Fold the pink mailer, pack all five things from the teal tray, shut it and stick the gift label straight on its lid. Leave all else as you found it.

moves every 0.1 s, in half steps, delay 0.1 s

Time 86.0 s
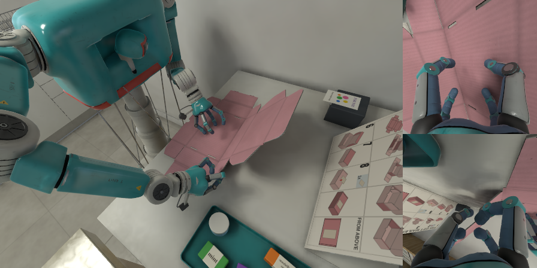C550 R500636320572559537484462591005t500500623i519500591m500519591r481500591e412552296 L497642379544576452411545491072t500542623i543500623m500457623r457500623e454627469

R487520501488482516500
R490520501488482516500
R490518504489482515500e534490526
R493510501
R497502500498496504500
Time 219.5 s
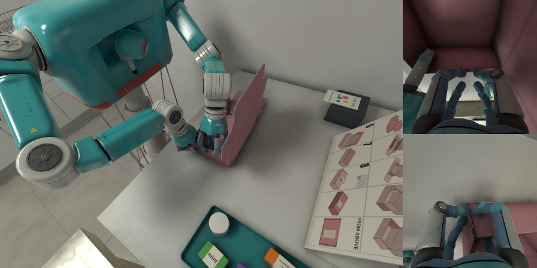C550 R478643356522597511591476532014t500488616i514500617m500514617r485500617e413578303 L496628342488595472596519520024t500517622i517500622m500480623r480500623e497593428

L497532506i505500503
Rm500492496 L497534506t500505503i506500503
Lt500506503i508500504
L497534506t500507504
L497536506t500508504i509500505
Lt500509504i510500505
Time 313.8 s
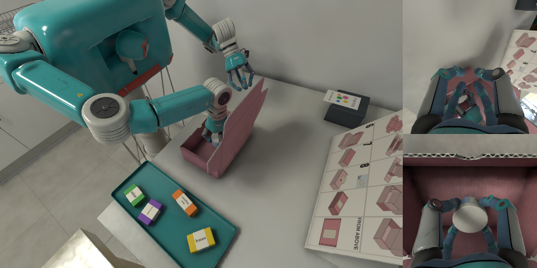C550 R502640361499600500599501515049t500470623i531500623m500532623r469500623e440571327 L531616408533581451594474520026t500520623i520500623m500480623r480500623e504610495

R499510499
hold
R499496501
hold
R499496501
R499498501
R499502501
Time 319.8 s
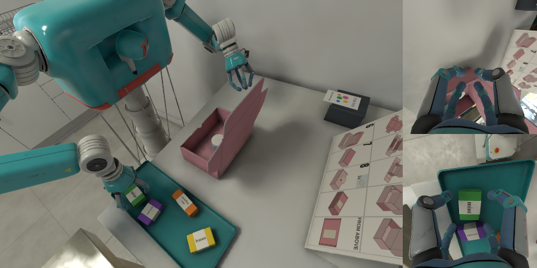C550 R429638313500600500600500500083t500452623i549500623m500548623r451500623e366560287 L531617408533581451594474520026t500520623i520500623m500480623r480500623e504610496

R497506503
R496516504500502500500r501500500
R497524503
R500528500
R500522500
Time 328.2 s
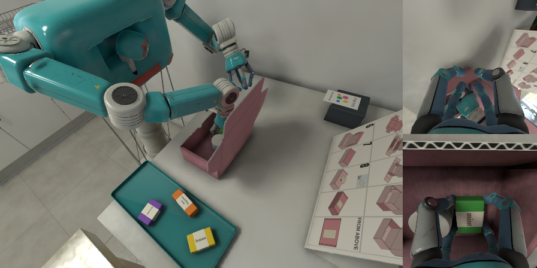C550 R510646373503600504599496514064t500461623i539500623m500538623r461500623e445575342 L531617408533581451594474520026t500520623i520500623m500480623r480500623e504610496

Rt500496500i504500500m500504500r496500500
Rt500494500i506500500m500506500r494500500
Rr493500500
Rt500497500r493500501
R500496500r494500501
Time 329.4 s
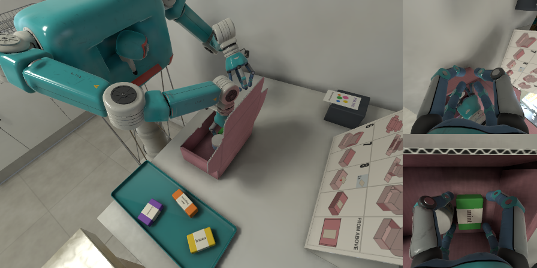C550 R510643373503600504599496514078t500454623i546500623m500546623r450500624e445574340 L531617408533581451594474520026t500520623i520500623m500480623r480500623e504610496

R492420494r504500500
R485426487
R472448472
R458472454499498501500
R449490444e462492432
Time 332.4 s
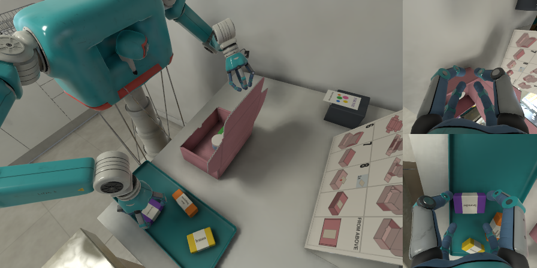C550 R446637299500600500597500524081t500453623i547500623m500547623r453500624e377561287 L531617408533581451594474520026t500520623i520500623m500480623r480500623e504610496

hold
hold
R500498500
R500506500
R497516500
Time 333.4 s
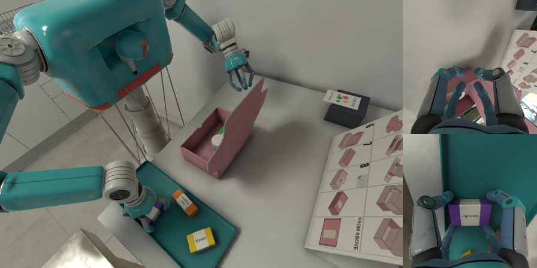C550 R446645299500600500597500524080t500453623i547500623m500547623r453500624e378566288 L531617408533581451594474520026t500520623i520500623m500480623r480500623e504610496

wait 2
Rt500505500i495500500m500495500r504500500
hold
Rt500505500i495500500m500495500r504500500
Rt500505500i495500500m500495500r505500500
Rt500505500i495500500m500495500r505500500
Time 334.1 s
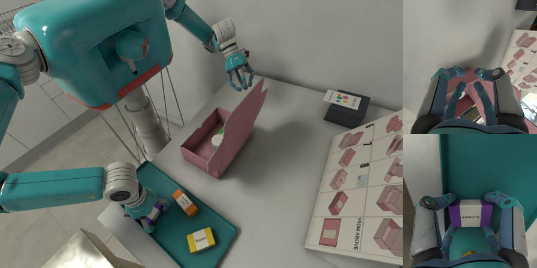C550 R446646299500600500597500524072t500458623i543500623m500543623r456500624e379566288 L531617408533581451594474520026t500520623i520500623m500480623r480500623e504610496

Rt500505500i495500500m500495500r505500500
Rt500502500i495500500m500495500r505500500
Rt500502499i496500499r505500499
Rt500506499i491500498m500491498r510500498
Rt500510498i486500497m500486497r515500497
Rr514500497
R499486501r513500497
R499468501
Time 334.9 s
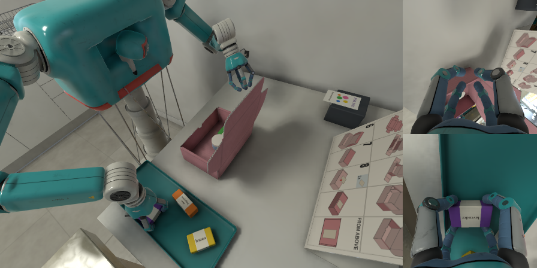C550 R446646299500600500597500524062t500463623i538500623m500538623r461500623e379565288 L531617408533581451594474520026t500520623i520500623m500480623r480500623e504610496

R500448500
R500432500
R503424503
R503424506500502500500
R511434515500512500500
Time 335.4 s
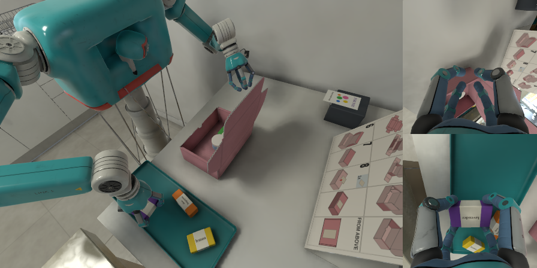C550 R446630299501600500597499523062t500463623i538500623m500538623r462500623e377557287 L531617408533581451594474520026t500520623i520500623m500480623r480500623e504610496

R523452528500526500500
R532472538500534500500
R535488538500536500500
R535496538501536501500
R535498541500536500500e545508508
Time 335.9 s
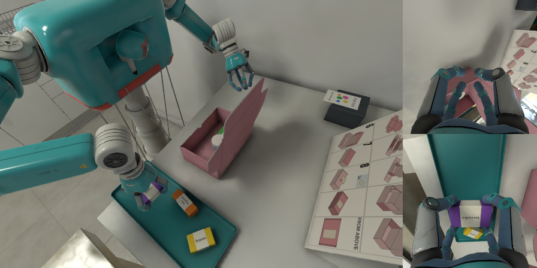C550 R452622306500600500600500500062t500463623i538500623m500538623r462500623e383557287 L531617408533581451594474520026t500520623i520500623m500480623r480500623e504610496

R533498543500536500500
R532496541500536500500
R534496540500538500500
R536496540500538500500
R538496539500536500500
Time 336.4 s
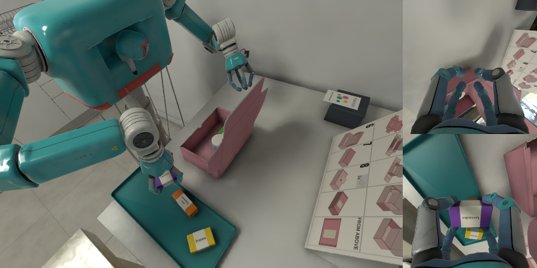C550 R462622317500600500594500466062t500463623i538500623m500538623r462500623e395560290 L531617408533581451594474520026t500520623i520500623m500480623r480500623e504610496

R537494537499536499500
R534494537499536499500
R535496538501536499500
R535496541501536499500
R534496540500536500500
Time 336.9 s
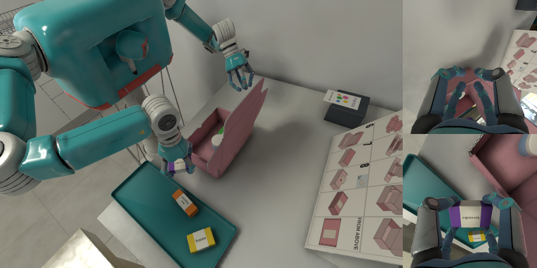C550 R472622327500600500577500436062t500463623i538500623m500538623r462500623e407563295 L531617408533581451594474520026t500520623i520500623m500480623r480500623e504610496

R535496538500536500500
R535496538500536500500
R535496541499536499500i487499497m501488497r512499497e543500529
R533496543499536499500i487499497m501488497r512499497
R535496541500536500500i487499498m501488498r512499498
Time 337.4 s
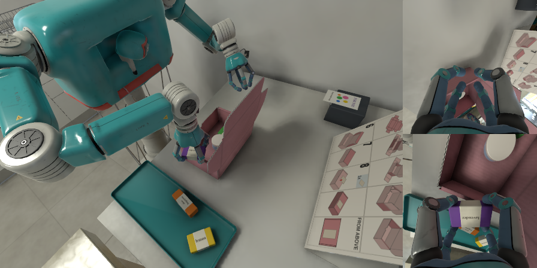C550 R482622338500600500551500414062t500463623i538500623m500538623r462500623e419565302 L531617408533581451594474520026t500520623i520500623m500480623r480500623e504610496

R535498538500536500500t500509498i487499498m501488498r512499498
R534506537500534500500i487499498m501488498r512499498
R531522534500532500500i487499497m501487497r512499498
R523540525500524497500i487499497m501487497r512499498
R511556515500512497500i487499497m501487497r512499497
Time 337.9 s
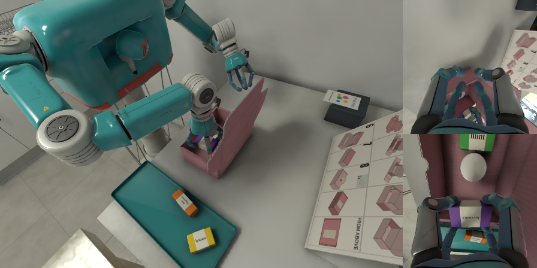C550 R492625348499600500520500402062t500463623i538500623m500538623r462500623e429568312 L531617408533581451594474520026t500520623i520500623m500480623r480500623e504610496

R501564504500504500500i487499497m501488497r512499497
R497568500i487499497m501488497r512499497
R497558500i487498497m501488497r512498498
R499540501i487498497m501488497r512498498
R499522499i487498497m501488497r512498498
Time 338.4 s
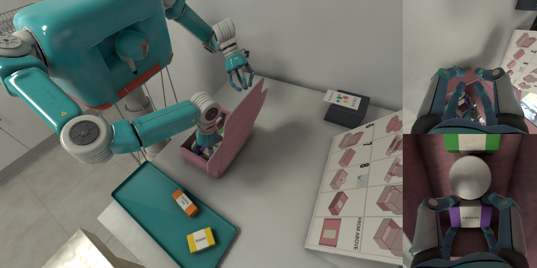C550 R493642349499600500514500401062t500463623i538500623m500538623r462500623e429577317 L531617408533581451594474520026t500520623i520500623m500480623r480500623e504610496

Ri487498497m501488498r512498498
Ri487498497m501488498r512498498
Ri487498497m501488498r512498498
Ri487498497m501487497r512498498
Ri487498497m501487497r512498498
Ri487498497m501487497r512498498
R499498501i487498497m501487497r512498498
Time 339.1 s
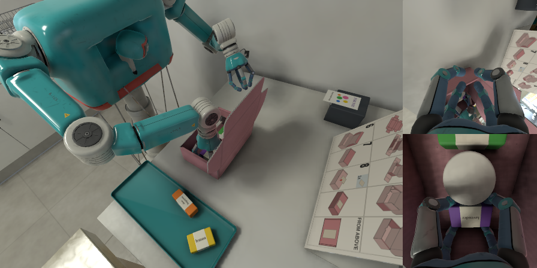C550 R493646349500600500514500401062t500463623i538500623m500538623r462500623e429579318 L531617408533581451594474520026t500520623i520500623m500480623r480500623e504610496

R499502501i487498497m501487497r512498498
R500502503i487498497m501488497r512498498
R499496501i488498497m501488497r512498497
Ri488498497m501488497r512498497
Ri488498497m501488497r512498497
Ri487498497m501488498r512498498
Ri487498497m501488498r512498498
Ri487498497m501488498r512498498
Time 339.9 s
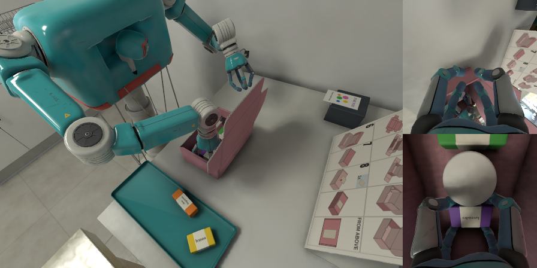C550 R493646349500600500514500401062t500463623i538500623m500538623r462500623e429579318 L531617408533581451594474520026t500520623i520500623m500480623r480500623e504610496

Ri488498498m501488498r511498498
R499498501t500504499i494499499m501494499r505499499
Rt500499500i501500500m500501500r499500500
Rt500498500i502500500m500502500r498500500
Rt500497500i503500500m500503500r497500500
Rt500496500i504500500m500504500r496500500
Rt500494500i506500500m500506500r494500500
hold
Rr497500500
Rr499500500
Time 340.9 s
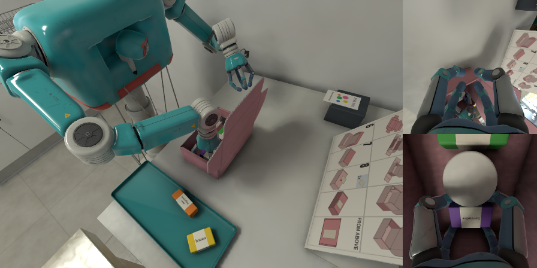C550 R493647349500600500514500401078t500455623i546500623m500546623r454500623e429579318 L531617408533581451594474520026t500520623i520500623m500480623r480500623e504610496

hold
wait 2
R501482501
R500462503
R499442501
R497428500
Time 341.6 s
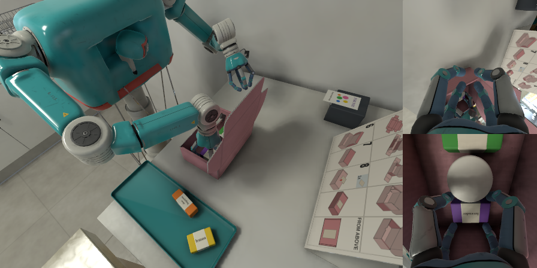C550 R493640350500600500515500401078t500455623i546500623m500546623r454500623e429577316 L531617408533581451594474520026t500520623i520500623m500480623r480500623e504610496

R495424491500498500500
R489428485500496500500t500499500
R480446469499490499500
R472468452499482499500
R466488439499480499500i501500500r499500500e458484457
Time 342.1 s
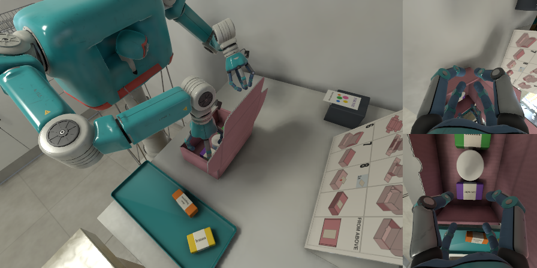C550 R490625343501600499522499403079t500454623i546500623m500546623r454500623e425569309 L531617408533581451594474520026t500520623i520500623m500480623r480500623e504610496

R463496433497478500500
R461498433497478500500t500499500m500501500 L499498501
R461498433499478499500
R461496433499478499500i501500500m500502500r499500500
R459494434499478499500
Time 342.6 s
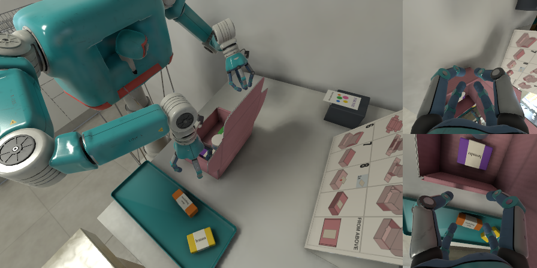C550 R479625324502600498542497409080t500453623i546500623m500546623r453500623e411566298 L531617408533581451594474520026t500520623i520500623m500480623r480500623e504609496

R465496435499476499500
R472496431496474498500
R486496429496474498500t500499500
R506494429496472498500
R520496430496470498500
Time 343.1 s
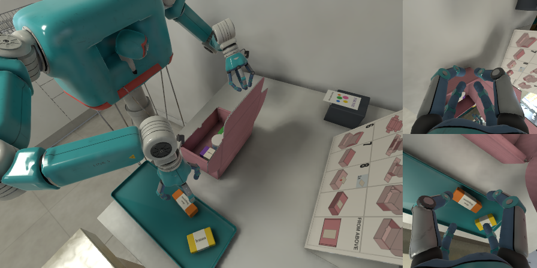C550 R474624307505600496560494421082t500453623i547500623m500547623r453500623e401564293 L531617408533581451594474520026t500520623i520500623m500480623r480500623e504609496

R527496432496470498500
R529496431496470498500
R530494432496468498500
R530500435496468498500
R527508435496470498500
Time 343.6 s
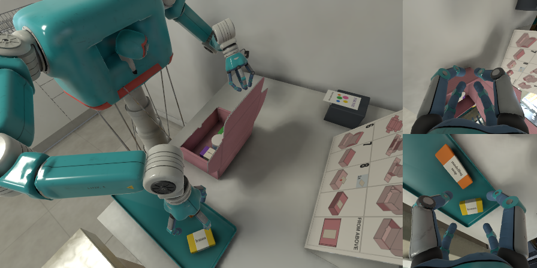C550 R482625286507600495582491444082t500452623i547500623m500547623r453500623e407562295 L531617408533581451594474520026t500520623i520500623m500480623r480500623e504609496

R519528450496478498500
R510554472497488500500e523520517
R503558489497494500500
R502538496
R500518500
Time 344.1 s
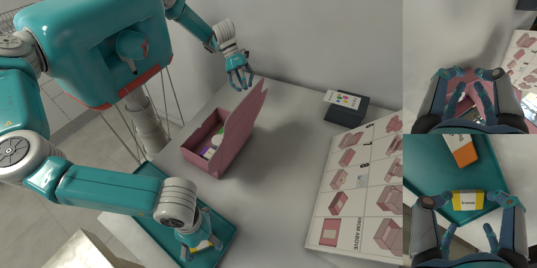C550 R486637278508599494588490454082t500452623i547500623m500547623r453500623e412567299 L531617408533581451594474520026t500520623i520500623m500480623r480500623e504610496

hold
hold
R499498501t500501500m500499500
R496506504501500501500
R494514505
R494522505501500501500
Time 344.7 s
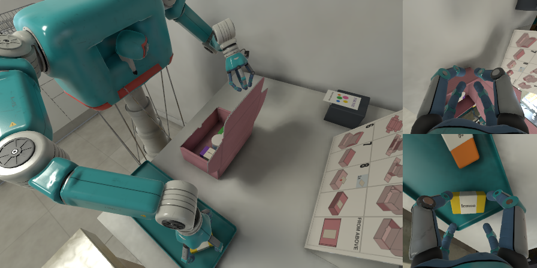C550 R485638278508599494588490454081t500453623i547500623m500547623r453500623e413568299 L531617408533581451594474520026t500520623i520500623m500480623r480500623e504610496

R496528504
R498522504
R499514501
hold
hold
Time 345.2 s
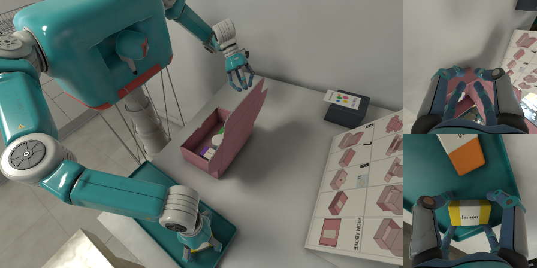C550 R485645279507600494588491454081t500453623i547500623m500547623r453500623e413572301 L531617408533581451594474520026t500520623i520500623m500480623r480500623e504610496

hold
Rt500505500i495500500m500495500r505500500
hold
Rt500505500i495500500m500495500r505500500
Rt500505500i495500500m500495500r505500500
Rt500505500i495500500m500495500r505500500
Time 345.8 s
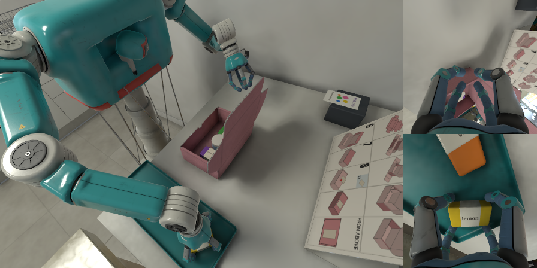C550 R485645279507600494588491454072t500458623i543500623m500543623r457500623e413572301 L531617408533581451594474520026t500520623i520500623m500480623r480500623e504610496

Rt500505500i495500500m500495500r505500500
Rt500500501i495500500m500499500r501500500
Rt500502500m500496500r504500500
Rt500506499i491500499m500490499r510500499
Rt500510498i487500497m500485497r516500497
Ri487500497r514500497
Rt500509498i487500497
hold
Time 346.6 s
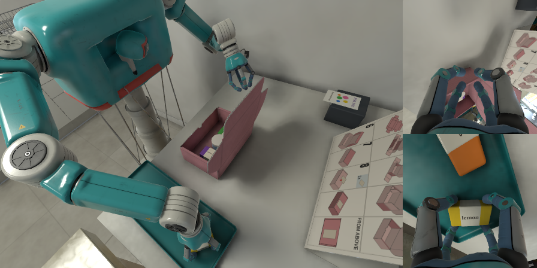C550 R485645279507600494588491454063t500462623i538500623m500538623r462500623e413572301 L531617408533581451594474520026t500520623i520500623m500480623r480500623e504610496

hold
R500478500
R500458500
R499440499
R497430500
R497426503
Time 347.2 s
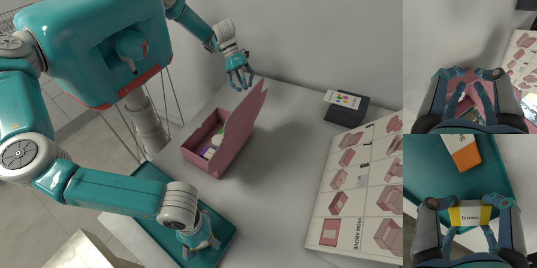C550 R485636279507600494588491454063t500462623i538500623m500538623r462500623e411567298 L531617408533581451594474520026t500520623i520500623m500480623r480500623e504610496

R495430510501502501500
R490442525501508501500e484468485
R484458542500514500500
R475478555500518500500
R472490564500522500500
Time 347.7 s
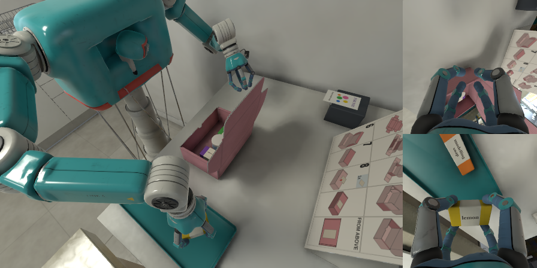C550 R482622285507600494585491447063t500462623i538500623m500538623r462500623e406560294 L531617408533581451594474520026t500520623i520500623m500480623r480500623e504610496

R473496565500524500500
R476498565500522500500
R476498565500522500500
R477496564500522500500
R484496569503524500500
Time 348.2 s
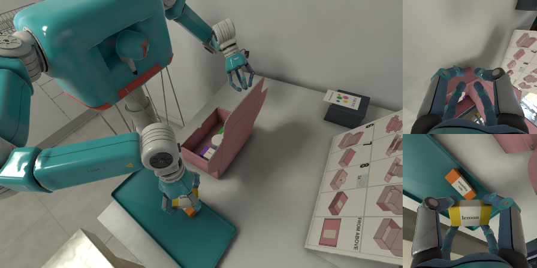C550 R475622303505600492572491431063t500462623i538500623m500538623r462500623e402562292 L531617408533581451594474520026t500520623i520500623m500480623r480500623e504610496

R494498571503526500500
R510498567500526500500e532504514
R521498562500524500500
R530496562500526500500
R533494562500526500500
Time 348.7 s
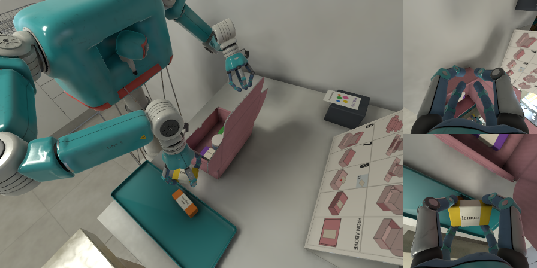C550 R477623321504600492553491416063t500462623i538500623m500538623r462500623e411564297 L531617408533581451594474520026t500520623i520500623m500480623r480500623e504610496

R533494562500526500500
R531494561500526500500
R530496559500524500500
R530498559500524500500
R530500559500526500500
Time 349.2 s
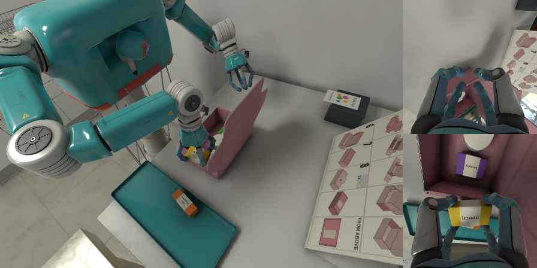C550 R486622336501600491534491406062t500462623i538500623m500538623r462500623e422566304 L531617408533581451594474520026t500520623i520500623m500480623r480500623e504610496

R530506557500524500500
R523526546499518499500
R516546532499512499500
R506558516501506499500e507526523
R504558504e501524516
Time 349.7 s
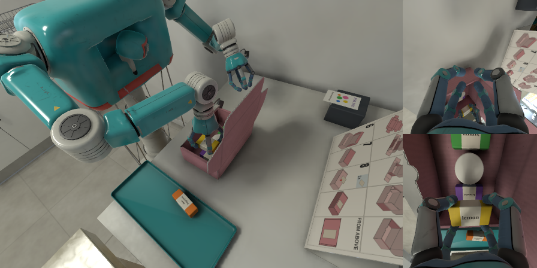C550 R493629349499600490515491402062t500462623i538500623m500538623r462500623e431571315 L531617408533581451594474520026t500520623i520500623m500480623r480500623e504610496

R501546501e498522510
R499528501
R499510501
hold
R499496501
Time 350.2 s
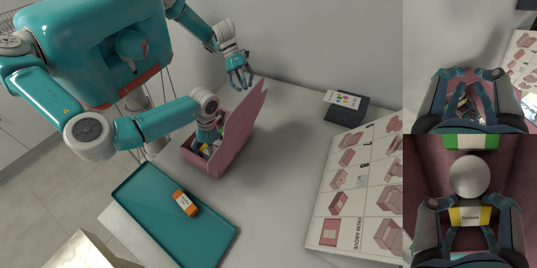C550 R493640349500600491514492401062t500462623i538500623m500538623r462500623e431576318 L531617408533581451594474520026t500520623i520500623m500480623r480500623e504610496

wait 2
R500498500
R500500500
R499502501
R499496501
hold
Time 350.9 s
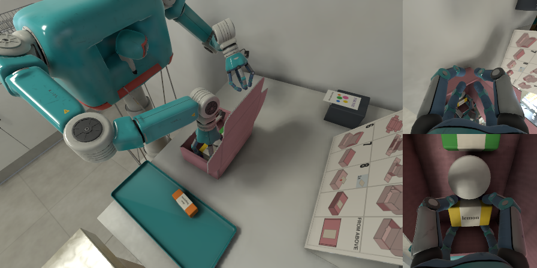C550 R493640349500600491515492401062t500462623i538500623m500538623r462500623e431576318 L531617408533581451594474520026t500520623i520500623m500480623r480500623e504609496

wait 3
Ri488499497r512499497
Rt500507498i490499498m500490498r510499498
Rt500503500i496500500m500496500r504500500
Rt500499500i501500500m500501500r499500500
Rt500498500i502500500m500502500r498500500
R499498501t500497500i503500500m500503500r497500500
Rt500496500i504500500m500504500r496500500
Rt500494500i506500500m500506500r494500500
hold
Ri503500500m500503500r497500500
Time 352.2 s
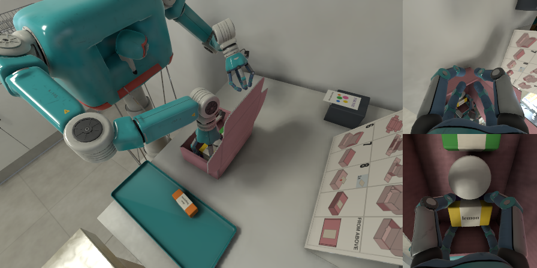C550 R493640349500600491514492401075t500456623i544500623m500544623r456500623e431576318 L531617408533581451594474520026t500520623i520500623m500480623r480500623e504610496

Rt500499500r499500500
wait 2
R500494500
R500476500
R497454500
R497436497500498500500
R493428493500494500500t500501500i499500500m500499500r501500500
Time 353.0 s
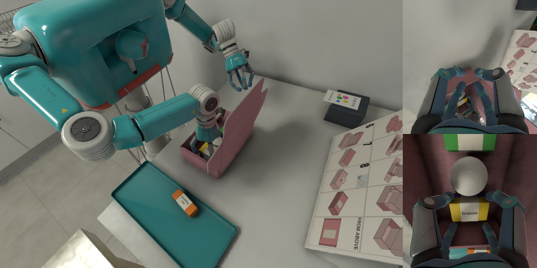C550 R493636349500600491515491401078t500454623i545500623m500546623r454500623e431574317 L531617408533581451594474520026t500520623i520500623m500480623r480500623e504610496

R485440478500484500500
R475464463501472501500
R472484455501466501500r501500500
R472492452503464503500
R472496455503466503500t500504500i494500500m500494500r506500500
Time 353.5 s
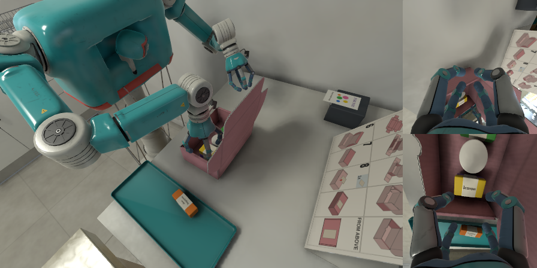C550 R489624342501600492533492406077t500455623i545500623m500545623r455500623e426568309 L531617408533581451594474520026t500520623i520500623m500480623r480500623e504610496

R474496456503466500500t500502500i499500500m500499500r502500500
R475496458503466500500t500504500i494500500m500494500r506500500e463486469
R474496456503466500500t500499500i501500500m500501500r499500500
R475496455501466501500t500499500
R476498456501466501500t500499500i502500500m500501500r498500500
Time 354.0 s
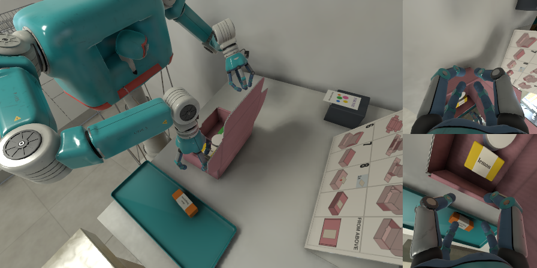C550 R482624330503600495561495421070t500458623i541500623m500541623r459500623e416565300 L531617408533581451594474520026t500520623i520500623m500480623r480500623e504610496

R481498461501466501500i501500500m500501500
R483496464501464501500t500501500i499500500m500499500r501500500
R487494465501464501500i499500500m500499500r501500500
R489496467501466501500
R487496468501466501500t500501500
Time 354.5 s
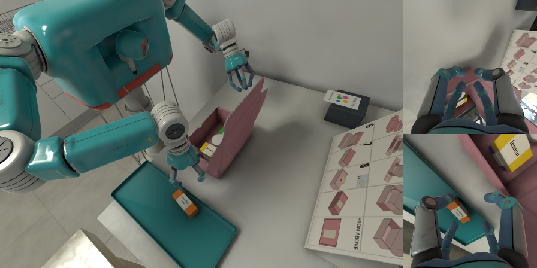C550 R477624319502600498584497446071t500457623i542500623m500542623r458500623e408563295 L531617408533581451594474520026t500520623i520500623m500480623r480500623e504610496

R489496470500464503500
R490496468499464501500
R491498470499466501500
R490502468501466501500t500501500i499500500r501500500
R490508471501466501500
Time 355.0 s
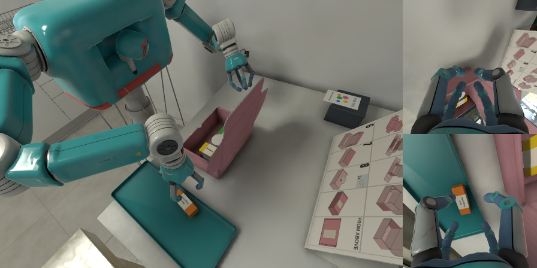C550 R475624310501600498597498476070t500458623i542500623m500542623r458500623e404562293 L531617408533581451594474520026t500520623i520500623m500480623r480500623e504610496

R493528477500472503500
R494550484499480501500
R496548493500490500500
R499532499e503510503
R499512501
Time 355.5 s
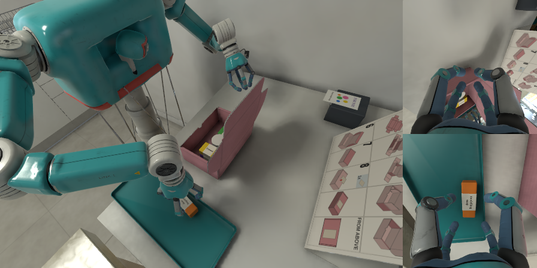C550 R473633305500600499600500498069t500459623i541500623m500542623r459500623e403566294 L531617408533581451594474520026t500520623i520500623m500480623r480500623e504610496

hold
R497496500
hold
R499498501t500503500i497500500m500497500r503500500
R496504504500502500500i495500499m500495499r505500499
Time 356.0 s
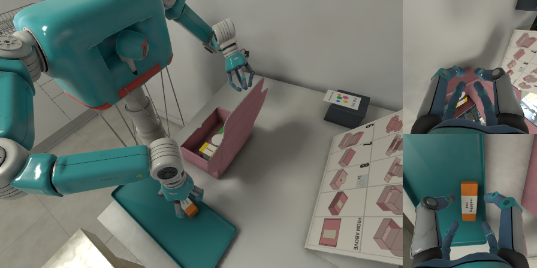C550 R473635305500600499600500498069t500459623i541500623m500542623r459500623e403566294 L531617408533581451594474520026t500520623i520500623m500480623r480500623e504610496

R493514507i498500500m500498500r503500500
R494524505500502500500t500503499i496500499m500496499r505500499
R497528503t500501500i500500501m500500501r499500500
R499522501r499500500
R499514501t500499500
